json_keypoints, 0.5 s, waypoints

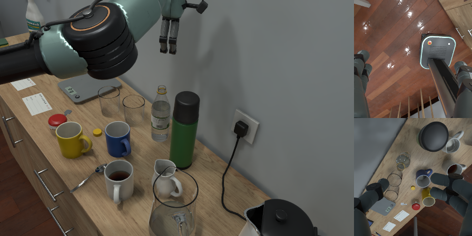R 370 -645 378, 0 -1 -100, -100 8 0, 62, tips 0 -46 145, 12 32 133, -12 32 133. L 314 326 301, 0 0 -100, 0 -100 0, 126, tips 0 75 145, 12 -74 147, -12 -74 147. Camera -375 -679 755, 77 0 -64, 6 -100 7
{"right": {"points": [369.6, -644.5, 498.1, 410.4, -648.8, 378.2, 329.1, -642.1, 378.0], "thumb": [0.0, -46.5, 145.3], "index": [11.5, 32.2, 133.5], "middle": [-11.5, 32.2, 133.5]}, "left": {"points": [314.2, 325.3, 421.1, 314.0, 252.5, 301.0, 313.9, 398.6, 301.3], "thumb": [0.0, 75.1, 145.4], "index": [11.5, -74.1, 146.5], "middle": [-11.5, -74.1, 146.5]}}

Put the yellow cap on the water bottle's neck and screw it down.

{"right": {"points": [398.9, -545.3, 467.8, 417.6, -517.8, 347.9, 380.8, -572.2, 347.7], "thumb": [0.0, -38.2, 136.5], "index": [11.5, 29.2, 130.9], "middle": [-11.5, 29.2, 130.9]}, "left": {"points": [314.3, 325.7, 421.0, 314.2, 252.7, 301.0, 314.2, 398.8, 301.1]}}
